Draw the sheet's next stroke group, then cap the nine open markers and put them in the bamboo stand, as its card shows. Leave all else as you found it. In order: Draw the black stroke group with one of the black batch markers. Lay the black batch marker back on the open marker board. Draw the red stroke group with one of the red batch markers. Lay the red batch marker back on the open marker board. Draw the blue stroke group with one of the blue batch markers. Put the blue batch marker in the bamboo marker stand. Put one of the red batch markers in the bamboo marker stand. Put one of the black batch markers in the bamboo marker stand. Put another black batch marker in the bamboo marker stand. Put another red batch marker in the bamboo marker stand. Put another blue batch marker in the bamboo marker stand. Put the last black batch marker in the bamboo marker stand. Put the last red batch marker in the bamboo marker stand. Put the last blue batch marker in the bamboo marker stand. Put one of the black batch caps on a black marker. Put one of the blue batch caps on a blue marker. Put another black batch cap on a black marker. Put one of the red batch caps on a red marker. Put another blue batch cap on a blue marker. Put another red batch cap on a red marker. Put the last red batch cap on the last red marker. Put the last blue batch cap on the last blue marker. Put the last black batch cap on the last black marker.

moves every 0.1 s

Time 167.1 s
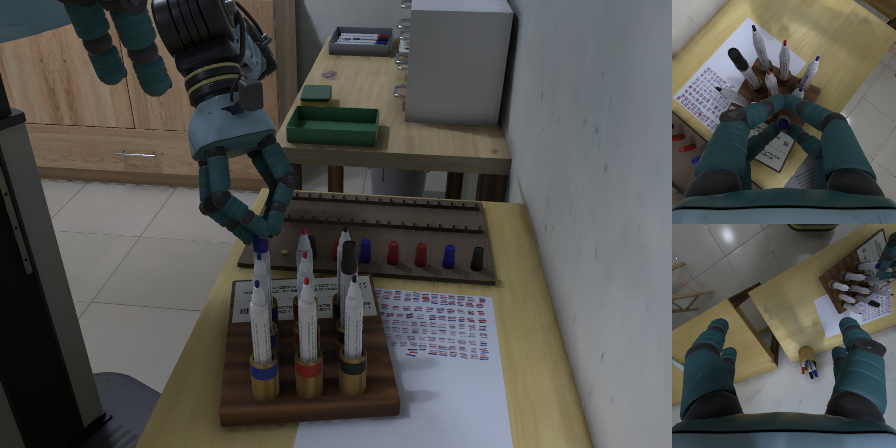C531 R461527322501600502555498583112t519434631i519566631m481566631r481434631e393503319 L482582383533582453415504447000t519506630i519495631m481489630r481510630e463567480

L500504500
hold
Lt500490495i500517491m500517492r500483492
L500502500t500497498i500508495m500510496r500490496
L500501500t500507500i500494499m500499499r500502499
L500500500t500513501i500487501m500493501r500508501
L499497500i500487501m500492501r500509501
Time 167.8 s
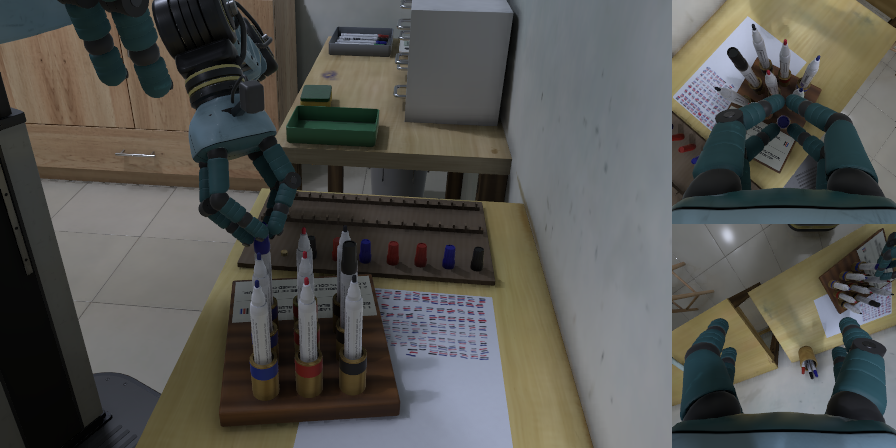C531 R461527322501600502555498583112t519434631i519566631m481566631r481434631e393503319 L482583383533582453415504447005t519512630i519491630m481487630r481512630e463567480

L498487501e506496496
L499478507500501500500m500497500r500504500
L503476521500503500500m500499500r500501500
L509482538500506500500
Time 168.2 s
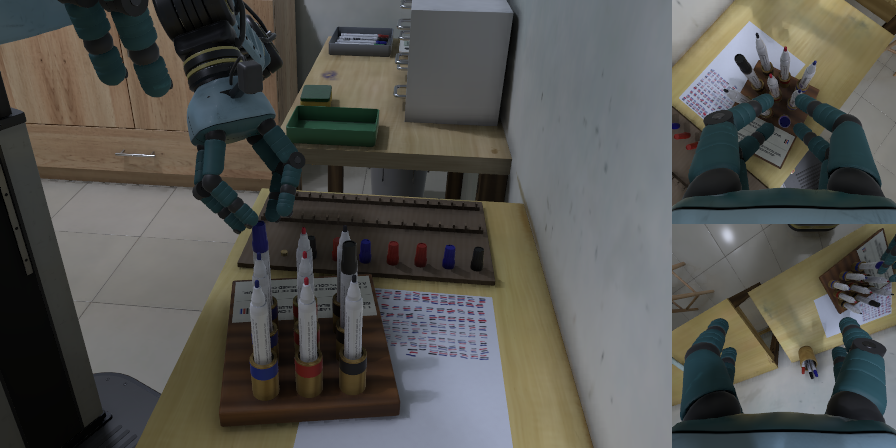C531 R461527322501600502555498583112t519434631i519566631m481566631r481434631e392503319 L482577384532582453415504448021t519519631i519481631m481481631r481519631e465565481

L514496556500508500500
L517511566500510500500
L516526569500512500500
L515537565500512500500e488462585
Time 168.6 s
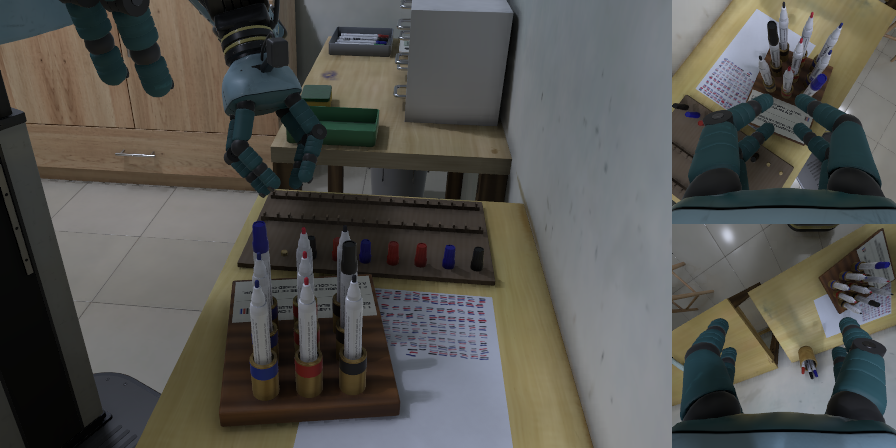C531 R461527322501600502555498583112t519434631i519566631m481566631r481434631e392503319 L487579404527582449410503457021t519519631i519481631m481481631r481519631e464561504

L514545559501512500500
L513549551501511500500
L510549540501509500500
L507545529500507500500
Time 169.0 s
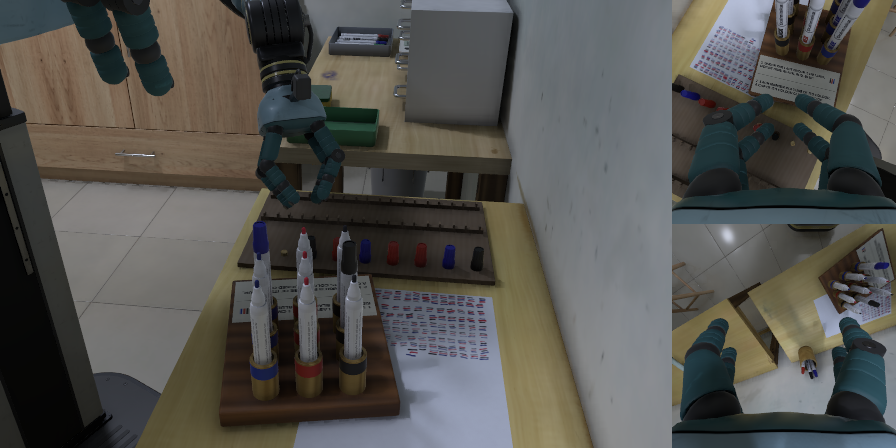C531 R461527322501600502555498583112t519434631i519566631m481566631r481434631e393503319 L491595422519582446405503470021t519519631i519481631m481481631r481519631e460547526

L504538518
L502529510
L500517505
hold
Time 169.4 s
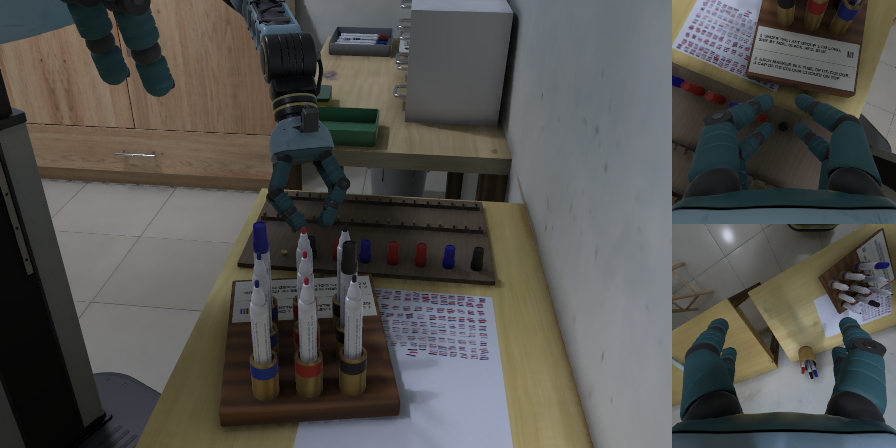C531 R461527322501600502555498583112t519434631i519566631m481566631r481434631e393503319 L493606426518582445404503473021t519519631i519481631m481481631r481519631e458546528

L499502501
hold
hold
L499499500
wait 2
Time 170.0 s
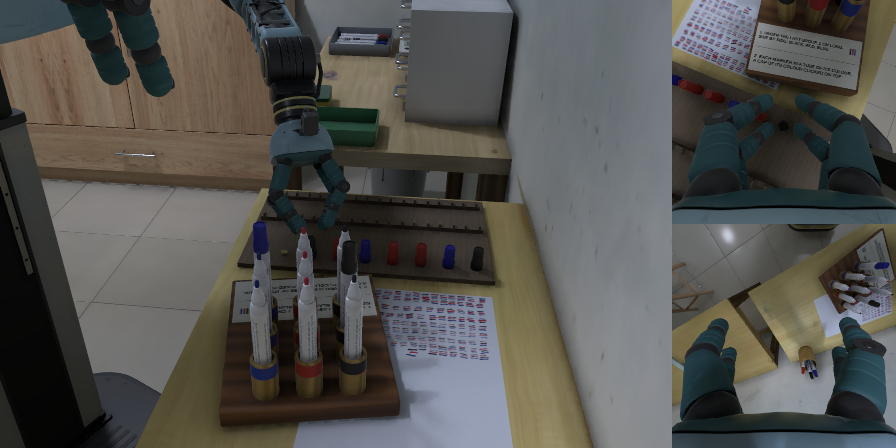C531 R461527322501600502555498583112t519434631i519566631m481566631r481434631e393503319 L492606426518582446404503473021t519519631i519481631m481481631r481519631e458546528

L499498499
hold
hold
hold
L500507499500501499500
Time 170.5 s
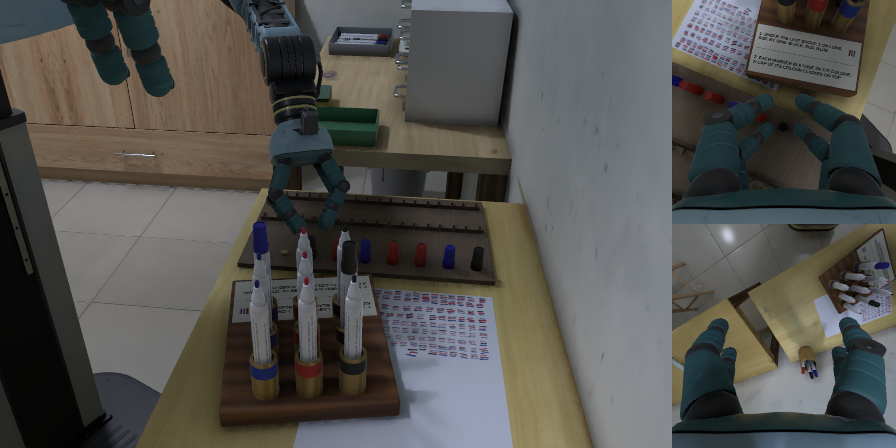C531 R461527322501600502555498583112t519434631i519566631m481566631r481434631e393503319 L492606426518582446404503473021t519519631i519481631m481481631r481519631e458546528

L501514499
L501519499
L500519501500500500500
L499513501
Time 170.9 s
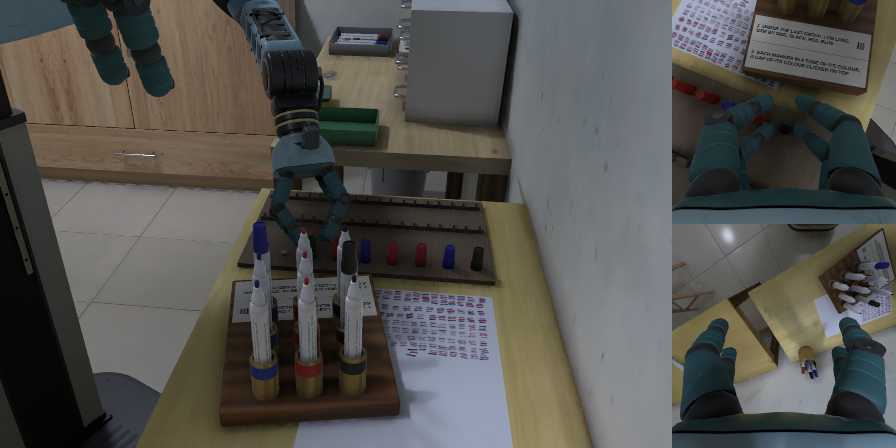C531 R461527322501600502555498583112t519434631i519566631m481566631r481434631e393503319 L493611426518582446404503474021t519519631i519481631m481481631r481519631e457549526

hold
hold
hold
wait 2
L499500500t500495500i500505500m500505500r500495500
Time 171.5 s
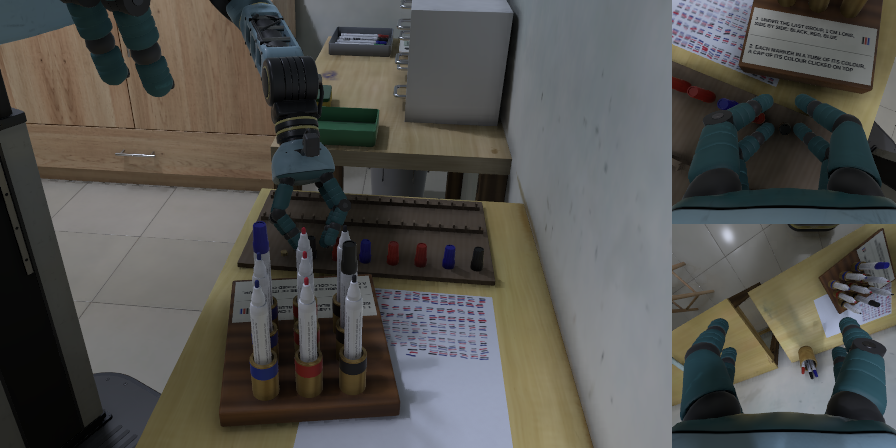C531 R461527322501600502555498583112t519434631i519566631m481566631r481434631e393503319 L493613426518582446404503474021t519519631i519481631m481481631r481519631e457550526

L498501500
Lt500495500i500505500r500495500
Lt500495500i500505500m500505500r500495500
L499500500t500495500i500505500m500500501r500497500
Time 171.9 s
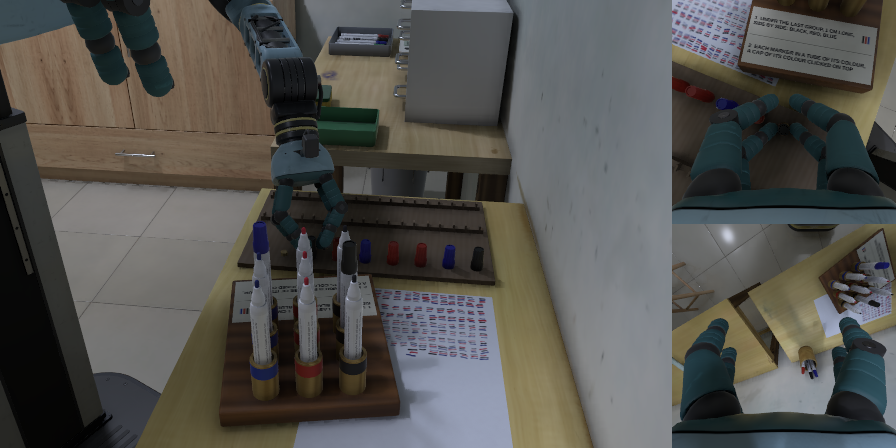C531 R461527322501600502555498583112t519434631i519566631m481566631r481434631e393503319 L493613426518582446404503474008t519512631i519487631m481485631r481514631e457550526

Lt500495500i500505500m500499500r500500499
Lt500494500i500505500
L499499500t500495500i500505500m500500499
L499494501t500496500i500505500
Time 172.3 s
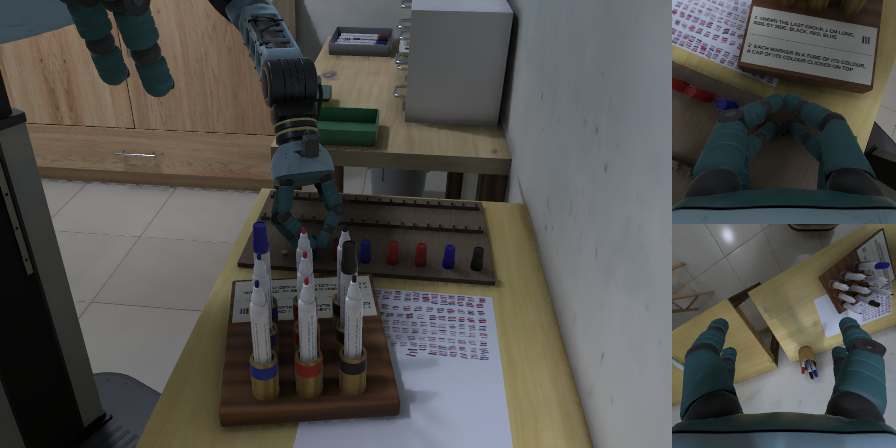C531 R461527322501600502555498583112t519434631i519566631m481566631r481434631e393503319 L493613426518582446404503474000t519506632i519492631m481484631r481515631e457550526

L499487501t500498498i500503498m500505498r500496499
L500478501t500495497i500508496m500510497r500491498
L501469500t500494496i500509494m500512496r500489496
L502458492500498500500i500509495
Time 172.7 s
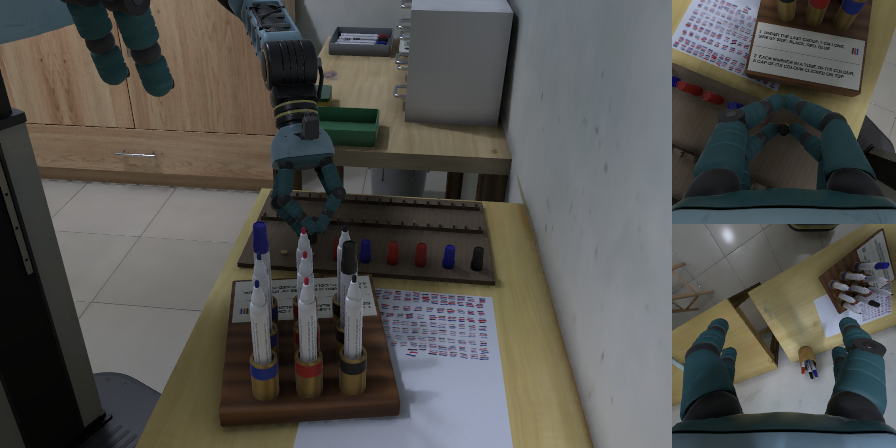C531 R461527322501600502555498583112t519434631i519566631m481566631r481434631e393503319 L493606426518582446404503474000t519505630i519493630m481486631r481513631e458547527

L503450483500496500500
L505447467500492500500
L506448454500489500500
L507450444500487500500
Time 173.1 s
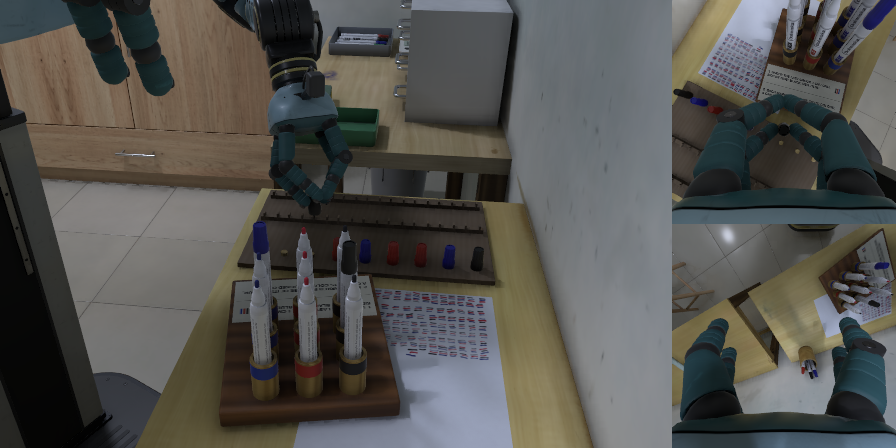C531 R461527322501600502555498583112t519434631i519566631m481566631r481434631e393503319 L495589415523582448407503465000t519505630i519493630m481486631r481513631e462552520

L507452439500486500500
L508455435500486500500e525520415
L508459432499486499500e523510411
L510468428499486499500e518501411
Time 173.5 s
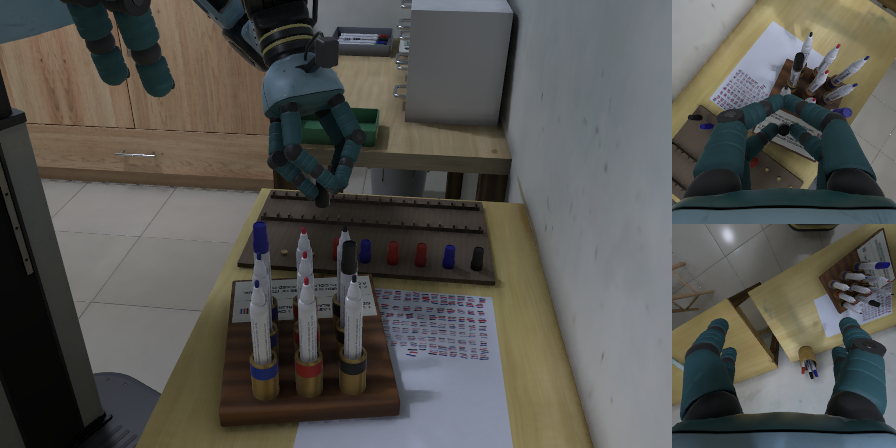C531 R461527322501600502555498583112t519434631i519566631m481566631r481434631e392503319 L499574393531582452414503450000t519505630i519494630m481487630r481513630e470560493

L511478426499486499500e511494413
L510487430500487499500
L508494439500488499500
L506504455499491499500
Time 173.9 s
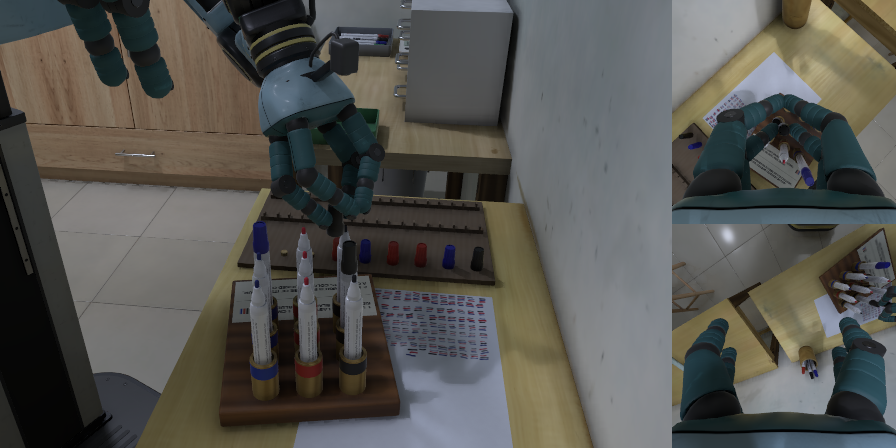C531 R461527322501600502555498583112t519434631i519566631m481566631r481434631e392503319 L502570370538583458422504437000t519505630i519494630m481487630r481513630e473557465

L504511471
L503511486
L501507496499499500500
hold
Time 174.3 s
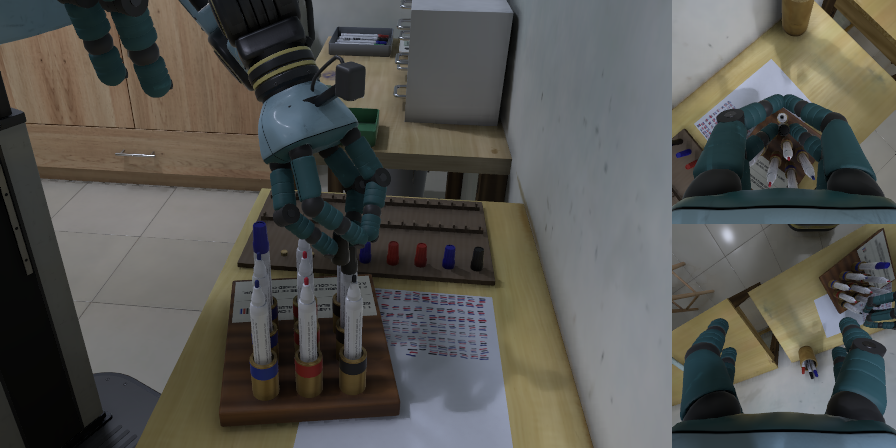C531 R461527322501600502555498583112t519434631i519566631m481566631r481434631e392503319 L503573364539582459424504435000t519505630i519494630m481487630r481513630e471556458

hold
L500501501
L500500501
L501500500t500491496i500513494m500515494r500486494
L503499499t500489495i500516492m500518492r500483492
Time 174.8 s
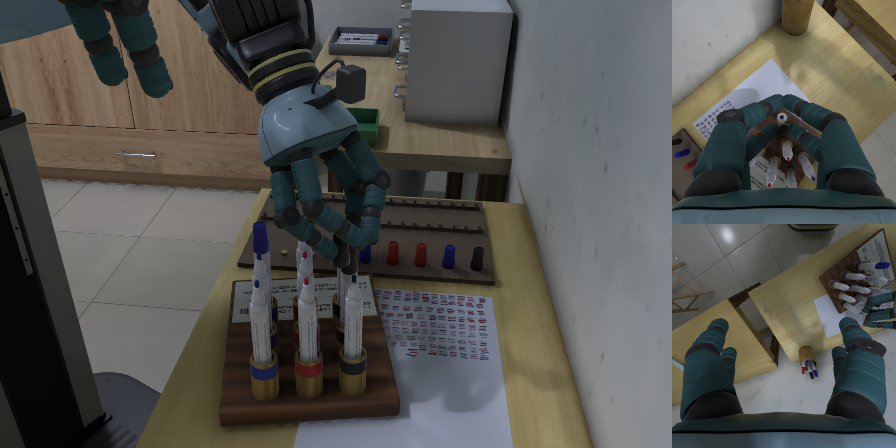C531 R461527322501600502555498583112t519434631i519566631m481566631r481434631e392503319 L503573364539582459425503434000t519505630i519494630m481487630r481513630e471556458

L504499497i500517491r500482492
L505499497
L505500497t500490495
L504501497
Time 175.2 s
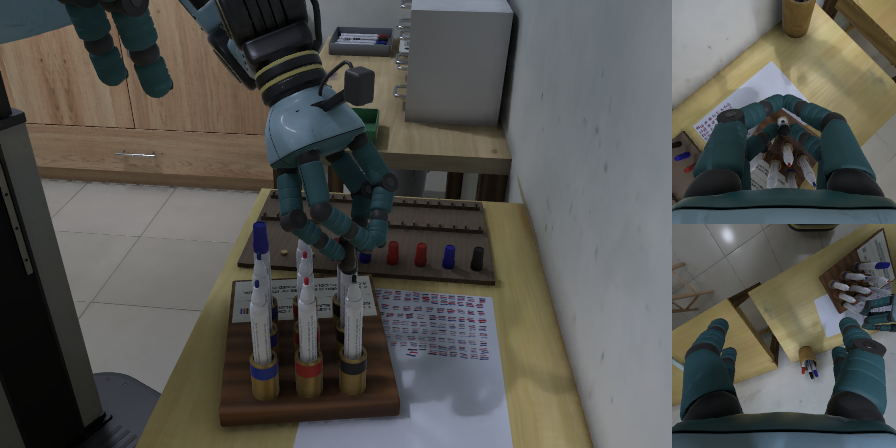C531 R461527322501600502555498583112t519434631i519566631m481566631r481434631e392503319 L505573362539582459425503434000t519504630i519494630m481488630r481513630e471555457

L504501498
L503503499
L502504500
L501505500
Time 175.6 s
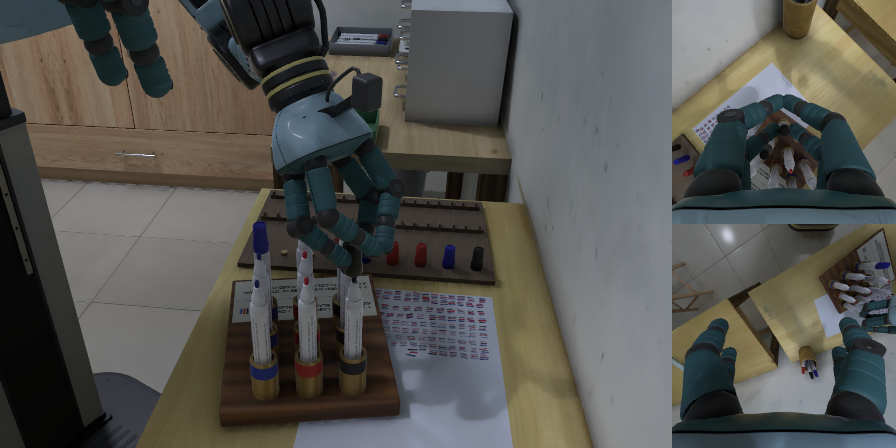C531 R461527322501600502555498583112t519434631i519566631m481566631r481434631e392503319 L506574362539582459425503434000t519504630i519494630m481488630r481513630e471555456

L500506501
L500506502
L500507502
L500507502
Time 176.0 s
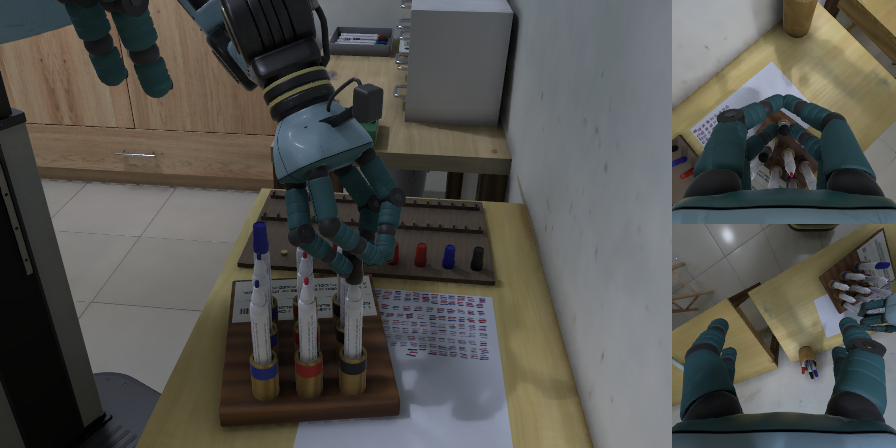C531 R461527322501600502555498583112t519434631i519566631m481566631r481434631e392503319 L507576361539582459425503434000t519504630i519494630m481488630r481513630e471556457

L500508501
L500507501
L499507501
L499507501
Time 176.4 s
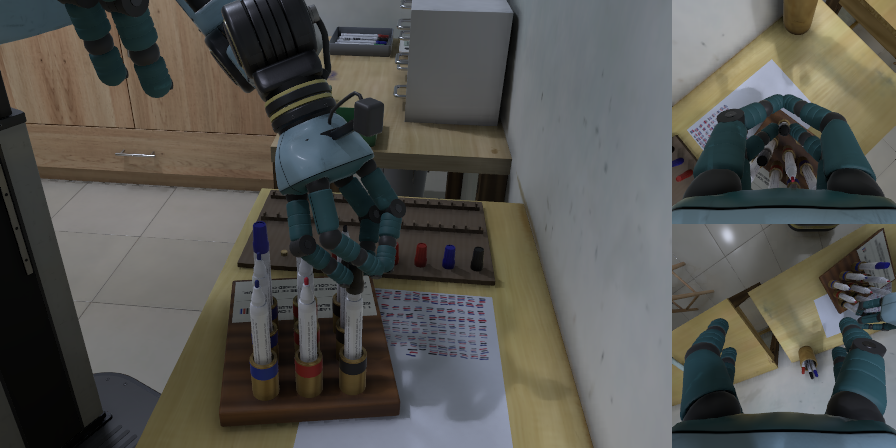C531 R461527322501600502555498583112t519434631i519566631m481566631r481434631e392503319 L507579361539582459425503434000t519504630i519494630m481488630r481513630e470557457

L499507501
L500508501
L500509501
L500510500
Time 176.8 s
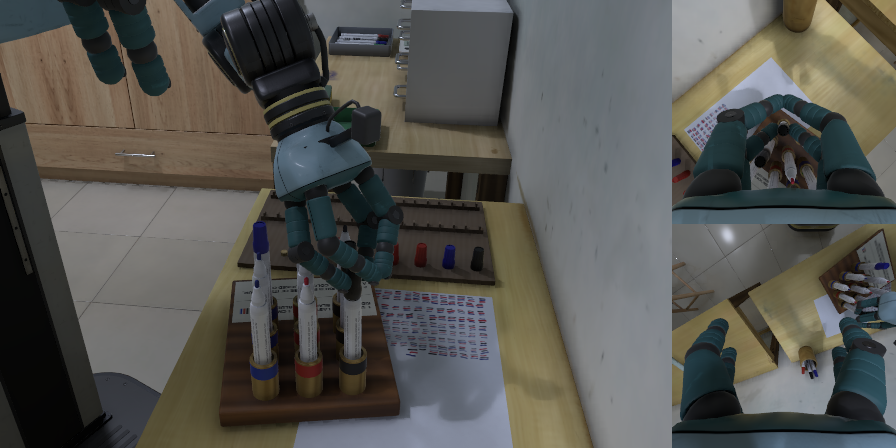C531 R461527322501600502555498583112t519434631i519566631m481566631r481434631e392503319 L507581361539582459425503434000t519504630i519494630m481487630r481512630e470557457

hold
L499504501
hold
hold
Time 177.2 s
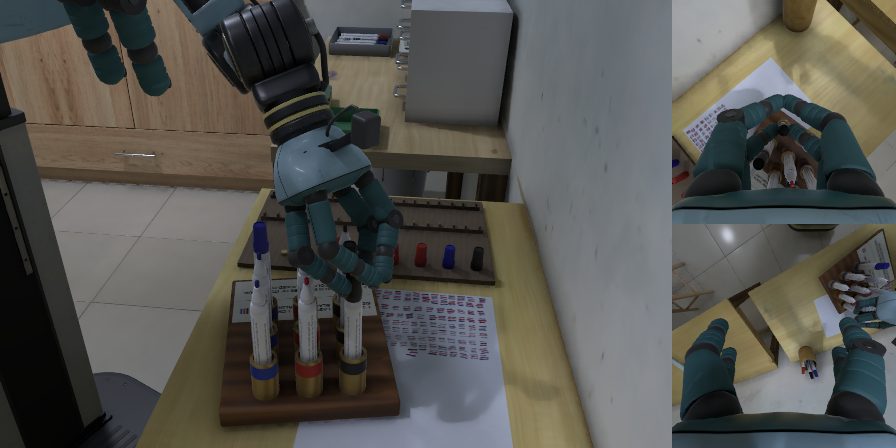C531 R461527322501600502555498583112t519434631i519566631m481566631r481434631e392503319 L506582361539582459425503435000t519504630i519494630m481488630r481513630e469557457

hold
L499501501t500492496i500514493m500515493r500485493e503498501
L498498501t500501499i500504497m500507497r500493497
L499498501t500511500i500492500m500497500r500503500
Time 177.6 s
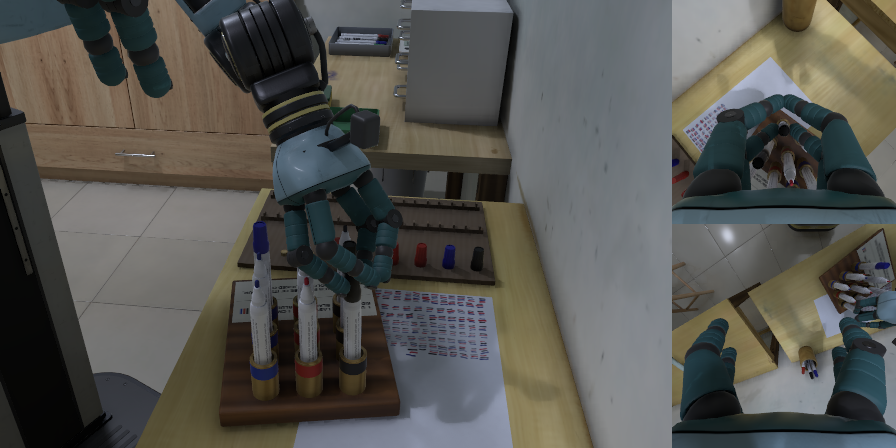C531 R461527322501600502555498583112t519434631i519566631m481566631r481434631e392503319 L506581361539582459425503434000t519506630i519494630m481487630r481513630e470557457

L500497501t500514501i500487501m500493501r500506501
L500488502m500493501r500506501
L500479506r500505501
L500478522499503499500m500498500r500502500
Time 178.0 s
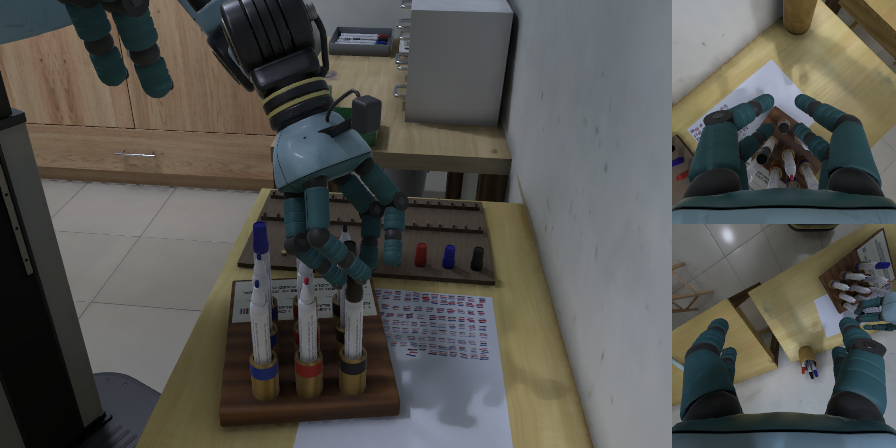C531 R461527322501600502555498583112t519434631i519566631m481566631r481434631e392503319 L506577362539582459424503435021t519519631i519482631m481481631r481519631e471556457

L499484540500506499500
L496492560500510500500
L494499573500512500500e504509572
L492508578500513501500e499505582
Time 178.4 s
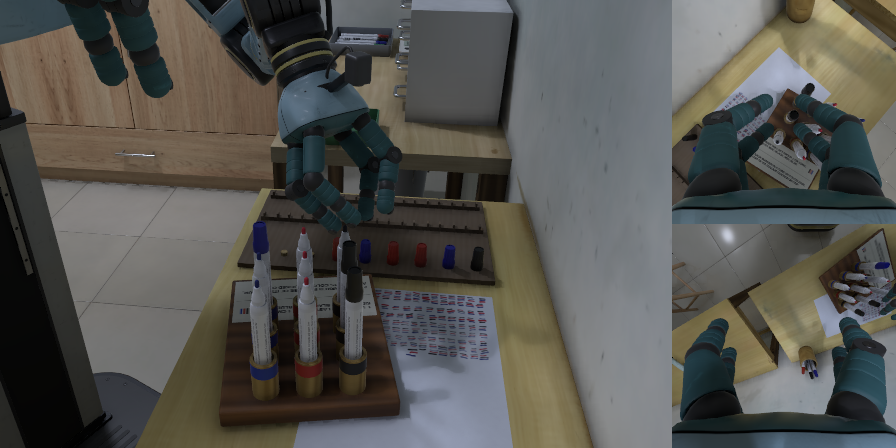C531 R461527322501600502555498583112t519434631i519566631m481566631r481434631e392503319 L505575381535581454418504443022t519519631i519481631m481481631r481519631e473559474

L492517576501514500500
L492528572501515501500
L492537568501515500500
L494544564501515501500
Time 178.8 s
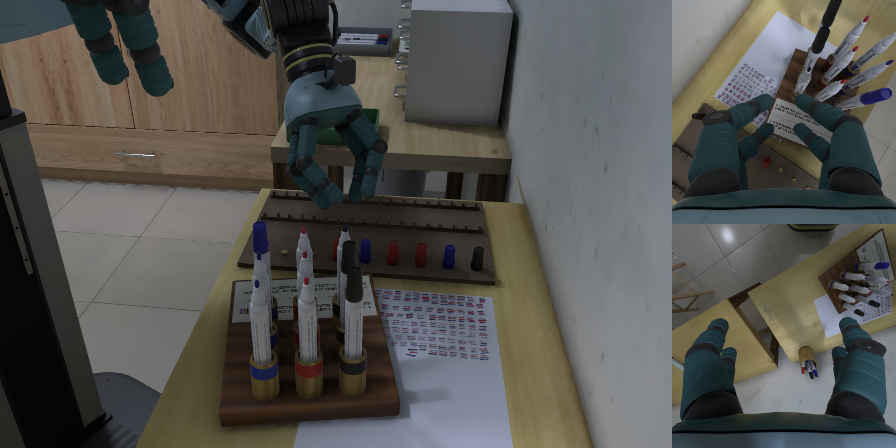C531 R461527322501600502555498583112t519434631i519566631m481566631r481434631e392503319 L503584405527582449409504458022t519519631i519481631m481481631r481519631e469558502

L496547560501515500500
L497547552500513500500
L497545543500511500500
L498539528
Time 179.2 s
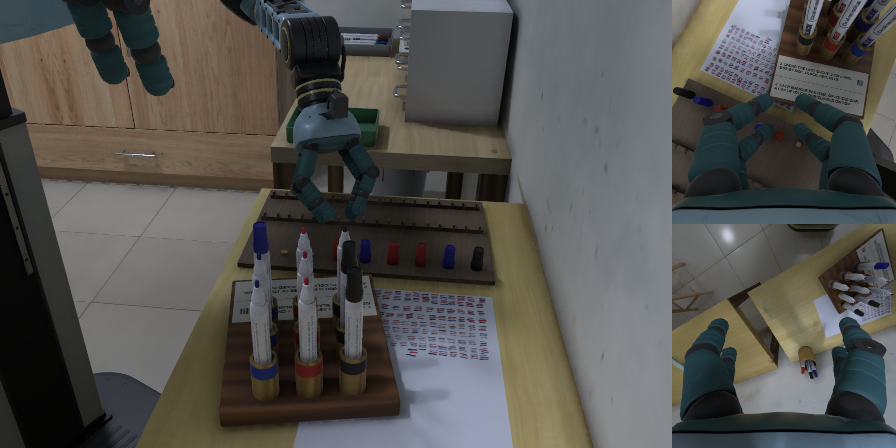C531 R461527322501600502555498583112t519434631i519566631m481566631r481434631e392503319 L502600422519582446404504472022t519519631i519481631m481481631r481519631e462549522

L499531516501504500500
L499519507
L499509503
L499502501500500500500
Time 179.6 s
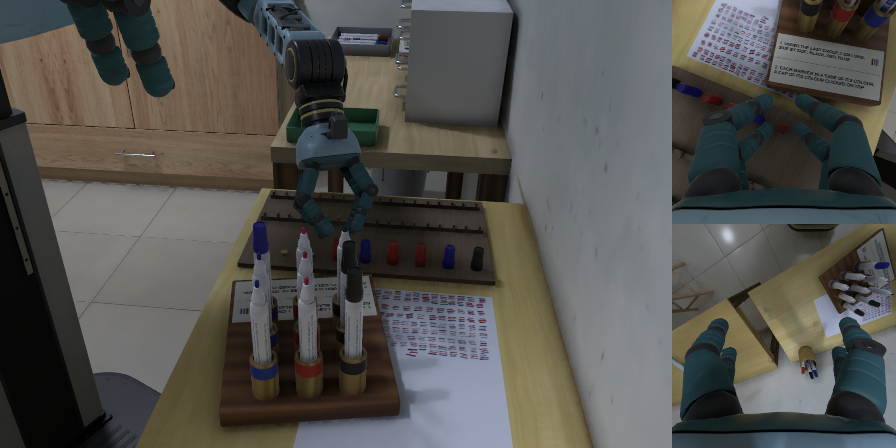C531 R461527322501600502555498583112t519434631i519566631m481566631r481434631e393503319 L502607424518582446404504474022t519519631i519481631m481481631r481519631e461549524

L499500501
hold
hold
L500506501
L502512502
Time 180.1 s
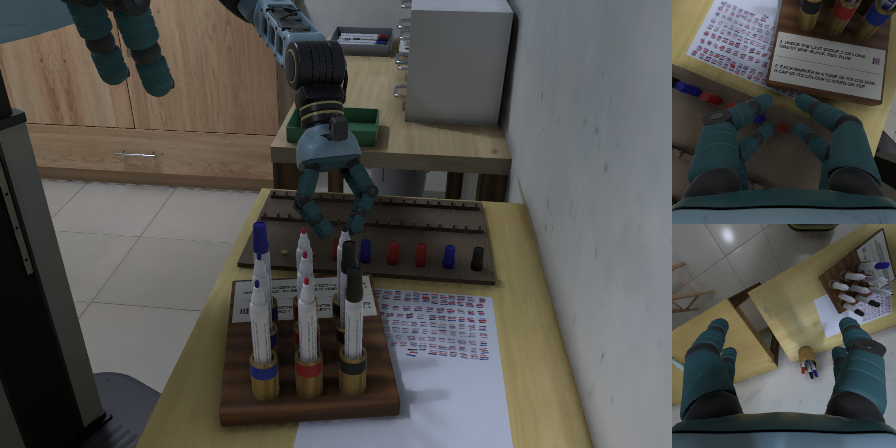C531 R461527322501600502555498583112t519434631i519566631m481566631r481434631e393503319 L502608425518582445404504474022t519519631i519481631m481481631r481519631e461549524

L502517502
L501516502
L500511501
hold
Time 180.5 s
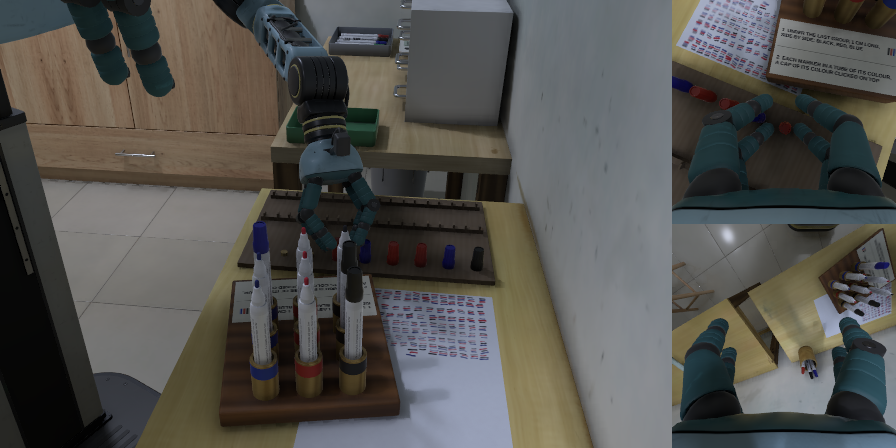C531 R461527322501600502555498583112t519434631i519566631m481566631r481434631e393503319 L502613425518582445404503474022t519519631i519481631m481481631r481519631e460551523

hold
hold
L498500501t500495500i500504500m500504500r500496500
L498501501
Lt500495500i500504500m500504500r500496500
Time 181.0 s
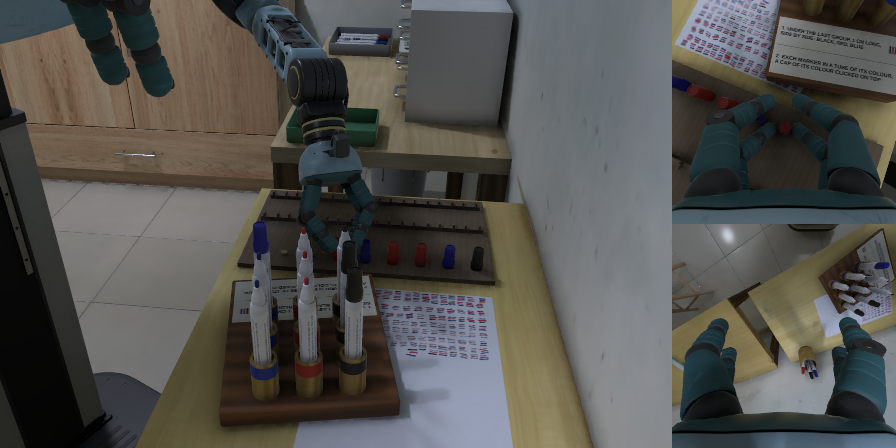C531 R461527322501600502555498583112t519434631i519566631m481566631r481434631e392503319 L502613425518582445404504474015t519515631i519484631m481484631r481516631e460551523

L498500501t500495500i500504500m500504500r500496500
Lt500495500i500504500m500504500r500496500
Lt500495500i500504500m500504500r500496500
Lt500495500i500504500m500499500r500501500
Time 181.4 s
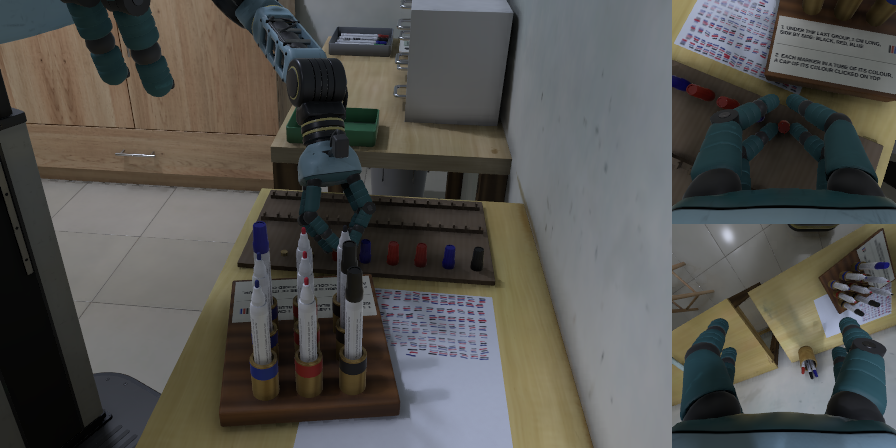C531 R461527322501600502555498583112t519434631i519566631m481566631r481434631e392503319 L502613425518582445404504474005t519509631i519488631m481486631r481514631e460551523

Lt500495500i500504500r500501500
L500494500t500496500i500504500
L500486500t500497500i500504500
L501476499i500505500
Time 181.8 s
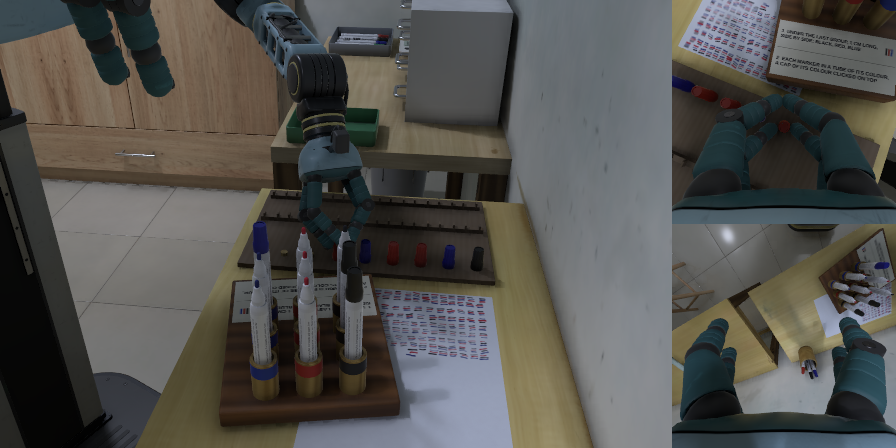C531 R461527322501600502555498583112t519434631i519566631m481566631r481434631e393503319 L502611425518582446404504474000t519505631i519491631m481485631r481515631e460550523

L501466497500499500500i500501500m500501500r500498500
L500454490500497500500t500495498i500506497m500506498r500493498e512491499
L497445480500495500500t500492496i500511494m500511496r500488495
L492441466500491500500t500492496i500511495m500511496r500489496
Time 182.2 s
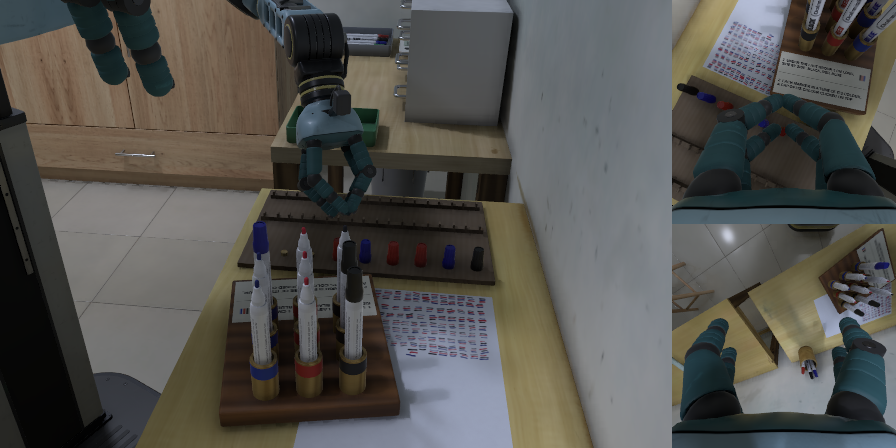C531 R461527322501600502555498583112t519434631i519566631m481566631r481434631e393503319 L502595421520582446405504470000t519504631i519493631m481491629r481507629e463547523

L488441454500487500500
L485444444500485500500m500504499
L484448438500484500500i500511495
L483456432500483500500
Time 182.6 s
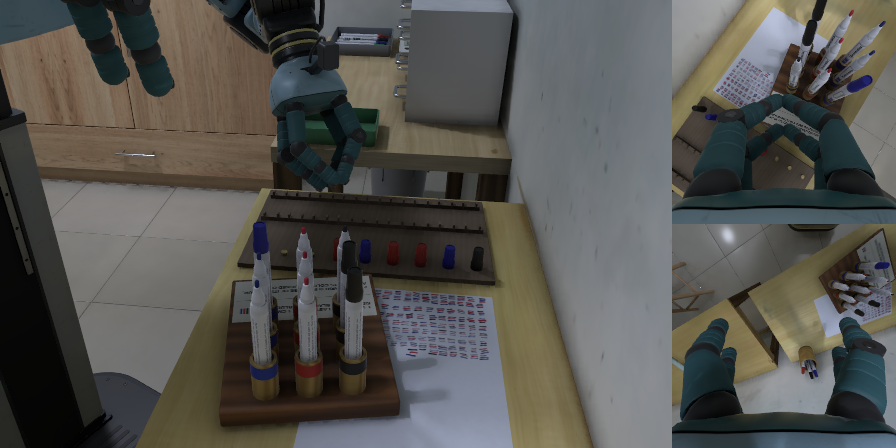C531 R461527322501600502555498583112t519434631i519566631m481566631r481434631e393503319 L498577403529582451411503454000t519504631i519492631m481493629r481506629e469557505

L483465428500482500500
L483478431499483499500
L483489438499486499500e499500426
L486502455499489499500
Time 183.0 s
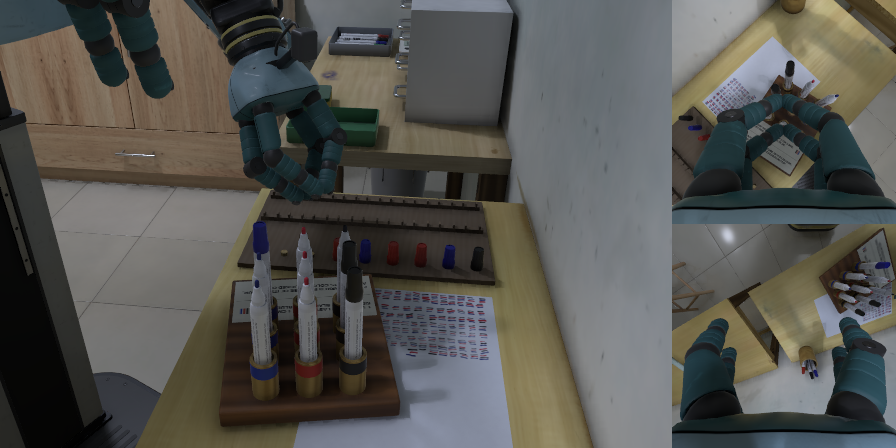C531 R461527322501600502555498583112t519434631i519566631m481566631r481434631e392503319 L493570380537582457422504438000t519504631i519492631m481493629r481506629e471561475

L491509471
L495511486500496500500
hold
hold
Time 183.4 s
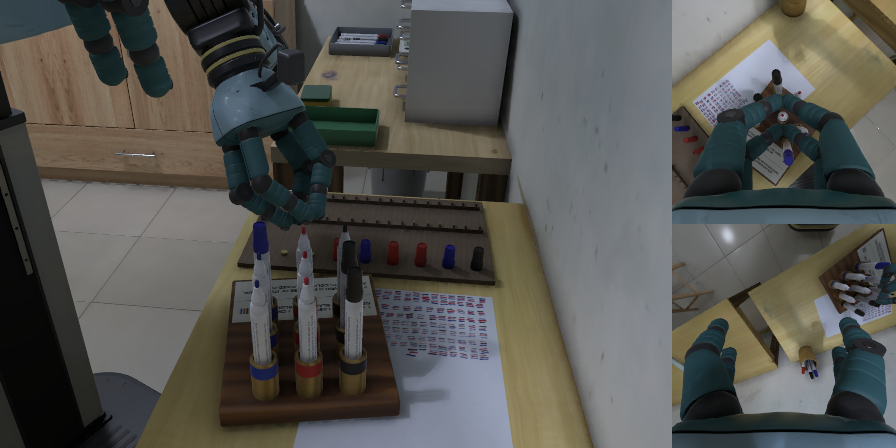C531 R461527322501600502555498583112t519434631i519566631m481566631r481434631e392503319 L491573374540582459425504434000t519504631i519492631m481493629r481506629e470561467

hold
hold
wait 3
L500500503
hold
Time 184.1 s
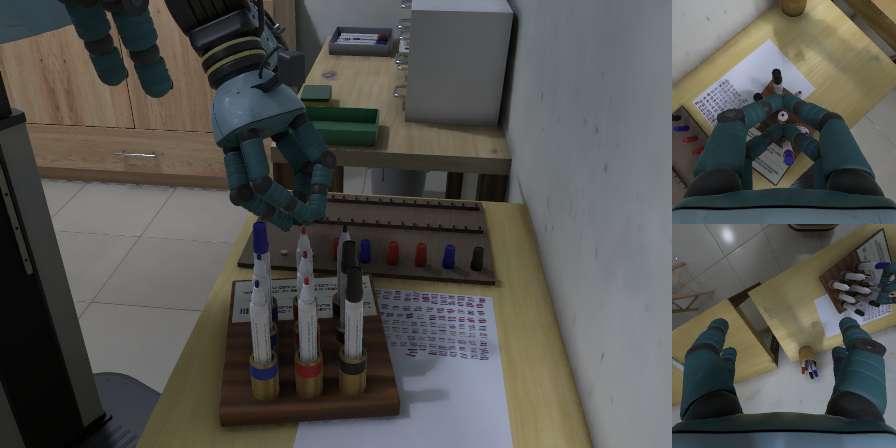C531 R461527322501600502555498583112t519434631i519566631m481566631r481434631e392503319 L491573374540582459425504434000t519504631i519492631m481493629r481506629e469561467

hold
hold
hold
L502504509500508500500t500495498i500509496m500503499r500498499
L504508518500517500500t500503499i500501498m500497500r500504500
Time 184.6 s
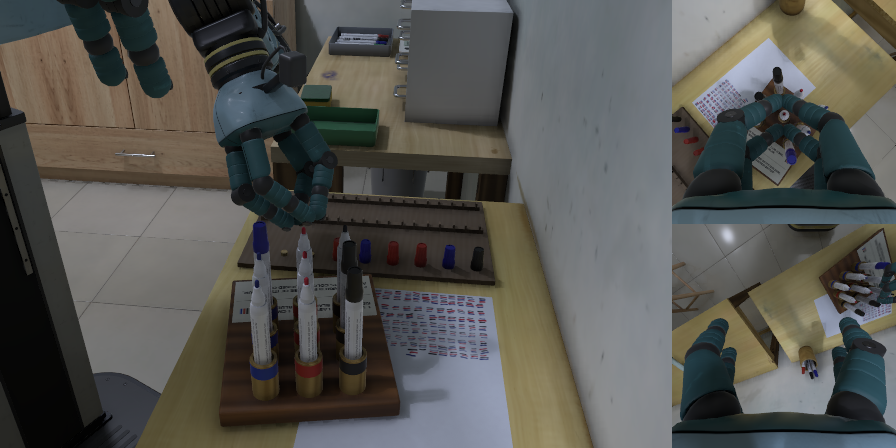C531 R461527322501600502555498583112t519434631i519566631m481566631r481434631e392503319 L492574376538582458422504437000t519504631i519492631m481493629r481506629e470561468

L507513530499527500500t500512500i500492500m500490502r500511502
L508516539499532500500t500514500i500489500m500489502r500512502
L511523549499531500500m500491502e506488570
L513528557500527500500
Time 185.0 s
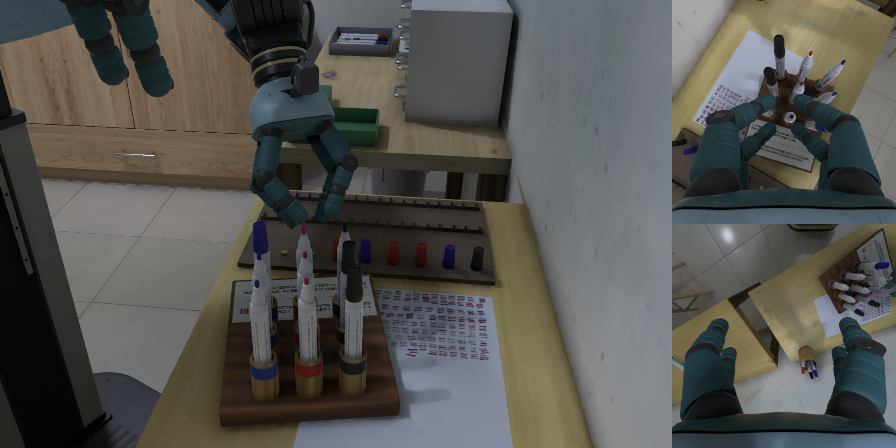C531 R461527322501600502555498583112t519434631i519566631m481566631r481434631e392503319 L495580388522582447406504467019t519518631i519483631m481483631r481517630e472560487

L515532564500523500500
L515532568500519500500
L515533570
L513535569500503500500
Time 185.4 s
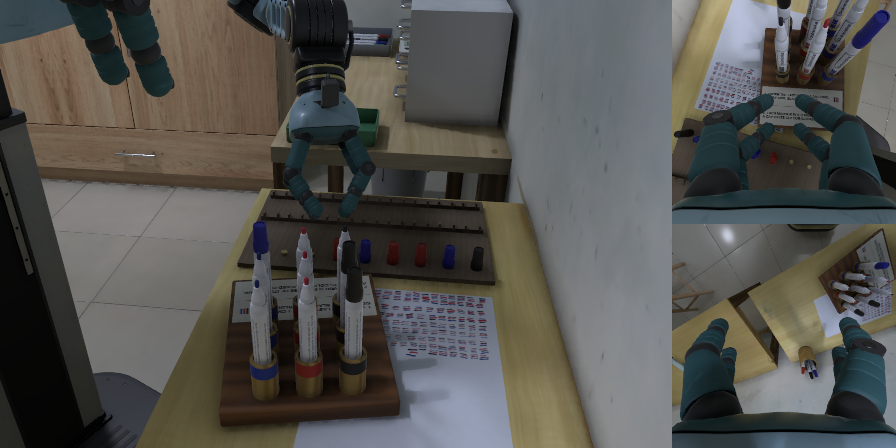C531 R461527322501600502555498583112t519434631i519566631m481566631r481434631e392503319 L500592411511582443401504486021t519519631i519481631m481481631r481518631e469551512

L510536559500494500500
L506536545500488500500
L503532527501488500500
L501527513501492500500
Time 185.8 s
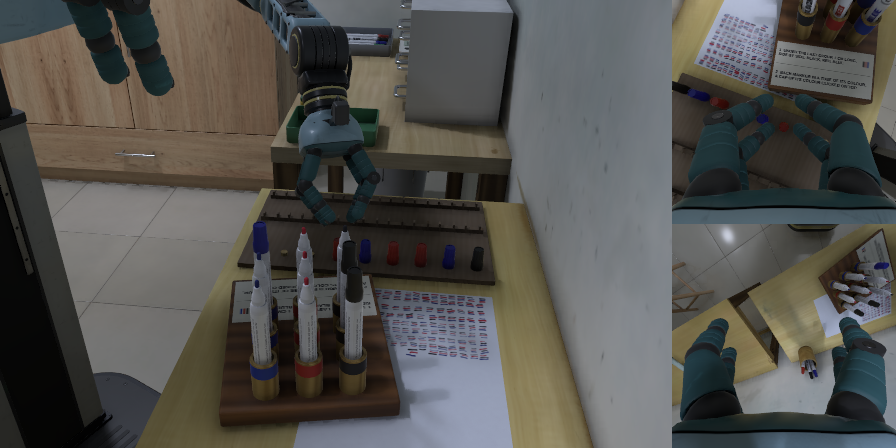C531 R461527322501600502555498583112t519434631i519566631m481566631r481434631e392503319 L502603425517582445403504476021t519519631i519481631m481481631r481518631e464544525

L500517505
hold
hold
L498500500
